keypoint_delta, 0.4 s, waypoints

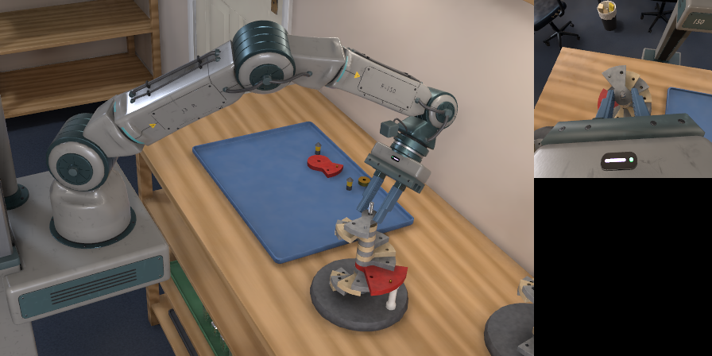R 223 809 1100, -48 76 -44, -67 0 74, 30. Base. Camera 1024, 2 56 83, 100 -3 0

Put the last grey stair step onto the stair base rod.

R500503500494499507506499493 B500500500
